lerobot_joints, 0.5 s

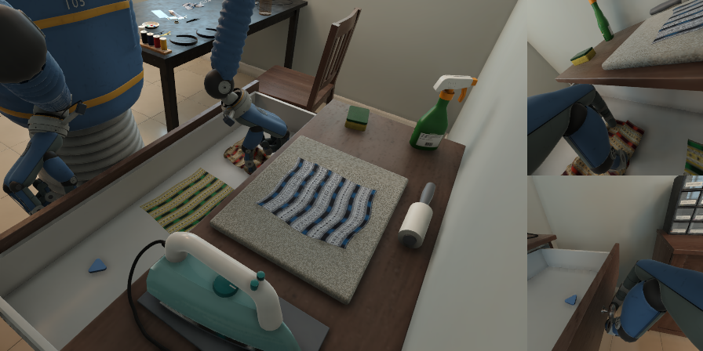R joints 82 7 26 133 52 99 70, 348 -310 41, 53 -4 -85, -6 -100 1, 10, tips 26 42 198, 32 85 199, 11 72 101, -19 69 90. L joints 103 2 23 103 61 56 -12, 634 212 26, 6 -3 -100, -65 -76 -2, 42, tips 26 -26 197, 27 -116 200, 11 -70 120, -18 -65 106. Torso joints 311. Camera 1048 -559 730, -36 66 -65, 84 54 8
{"right_j1.pos": 82.0, "right_j2.pos": 7.0, "right_j3.pos": 26.1, "right_j4.pos": 133.0, "right_j5.pos": 52.1, "right_j6.pos": 99.2, "right_j7.pos": 70.2, "right_grip.pos": 6, "right_thumb_x.pos": 26.0, "right_thumb_y.pos": 42.5, "right_thumb_z.pos": 198.2, "right_index_x.pos": 32.0, "right_index_y.pos": 84.7, "right_index_z.pos": 198.8, "right_middle_x.pos": 11.2, "right_middle_y.pos": 71.8, "right_middle_z.pos": 100.6, "right_ring_x.pos": -18.8, "right_ring_y.pos": 69.3, "right_ring_z.pos": 89.8, "left_j1.pos": 103.0, "left_j2.pos": 1.9, "left_j3.pos": 22.7, "left_j4.pos": 102.8, "left_j5.pos": 60.8, "left_j6.pos": 56.2, "left_j7.pos": -12.4, "left_grip.pos": 27, "left_thumb_x.pos": 26.2, "left_thumb_y.pos": -25.8, "left_thumb_z.pos": 197.4, "left_index_x.pos": 26.7, "left_index_y.pos": -116.2, "left_index_z.pos": 199.8, "left_middle_x.pos": 10.7, "left_middle_y.pos": -70.3, "left_middle_z.pos": 120.0, "left_ring_x.pos": -18.4, "left_ring_y.pos": -64.9, "left_ring_z.pos": 106.4, "t1.pos": 311.2}

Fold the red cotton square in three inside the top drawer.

{"right_j1.pos": 82.1, "right_j2.pos": 7.1, "right_j3.pos": 26.0, "right_j4.pos": 133.3, "right_j5.pos": 52.0, "right_j6.pos": 99.4, "right_j7.pos": 70.3, "right_grip.pos": 0, "right_thumb_x.pos": 31.2, "right_thumb_y.pos": 73.3, "right_thumb_z.pos": 189.6, "right_index_x.pos": 36.4, "right_index_y.pos": 53.2, "right_index_z.pos": 183.6, "right_middle_x.pos": 11.1, "right_middle_y.pos": 71.8, "right_middle_z.pos": 100.5, "right_ring_x.pos": -18.8, "right_ring_y.pos": 69.2, "right_ring_z.pos": 89.1, "left_j1.pos": 102.4, "left_j2.pos": 2.3, "left_j3.pos": 23.2, "left_j4.pos": 101.3, "left_j5.pos": 64.1, "left_j6.pos": 56.9, "left_j7.pos": -11.8, "left_grip.pos": 33, "left_thumb_x.pos": 27.3, "left_thumb_y.pos": -19.3, "left_thumb_z.pos": 198.0, "left_index_x.pos": 26.8, "left_index_y.pos": -124.1, "left_index_z.pos": 199.8, "left_middle_x.pos": 10.6, "left_middle_y.pos": -70.1, "left_middle_z.pos": 120.0, "left_ring_x.pos": -18.4, "left_ring_y.pos": -64.9, "left_ring_z.pos": 106.5, "t1.pos": 311.3}
